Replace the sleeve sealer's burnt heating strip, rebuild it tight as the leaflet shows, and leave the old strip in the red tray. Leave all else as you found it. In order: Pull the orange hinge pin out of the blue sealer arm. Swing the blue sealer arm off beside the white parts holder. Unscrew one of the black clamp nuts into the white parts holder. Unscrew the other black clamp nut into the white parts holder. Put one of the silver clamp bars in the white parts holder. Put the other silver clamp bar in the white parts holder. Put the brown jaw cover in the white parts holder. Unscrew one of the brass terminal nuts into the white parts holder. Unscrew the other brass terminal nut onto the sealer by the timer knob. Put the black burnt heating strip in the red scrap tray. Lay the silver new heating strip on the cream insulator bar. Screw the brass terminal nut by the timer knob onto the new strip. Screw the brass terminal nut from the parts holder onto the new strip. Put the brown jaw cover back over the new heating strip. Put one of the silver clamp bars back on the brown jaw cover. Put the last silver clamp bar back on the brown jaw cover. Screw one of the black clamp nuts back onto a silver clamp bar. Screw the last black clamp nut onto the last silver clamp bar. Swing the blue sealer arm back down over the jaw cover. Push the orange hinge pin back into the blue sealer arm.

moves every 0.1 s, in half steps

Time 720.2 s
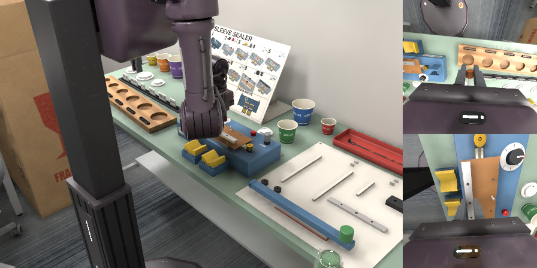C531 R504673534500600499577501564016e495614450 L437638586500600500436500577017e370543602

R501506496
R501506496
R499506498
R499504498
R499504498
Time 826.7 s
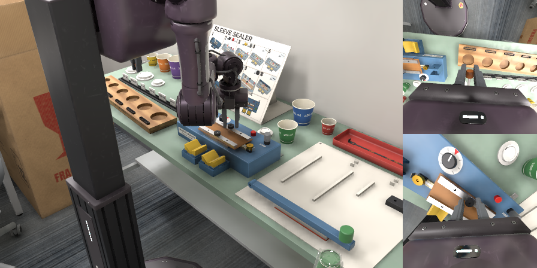C531 R515674543500600500599500488034e492614466 L437638586500600500436500577017e370543602

hold
hold
hold
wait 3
R499498498500478500500
R499498498500454500500
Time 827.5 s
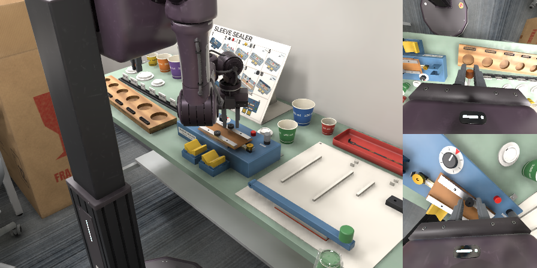C531 R515674543500600500600500495030e493614465 L437638586500600500436500577017e370543602

R499500496500430500500
R501500496500412500500
R501498498502402499500
R499498498502400499500
R499498498500402500500
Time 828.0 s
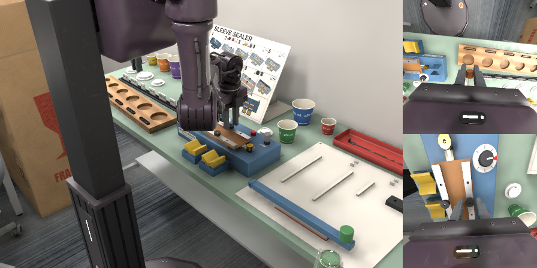C531 R515674543500600500572500570030e493614460 L437638586500600500436500577017e370543602

R499498498500402500500
R499500496501402502500
R499500496501402502500
R499498498500402500500
R501500498500402500500
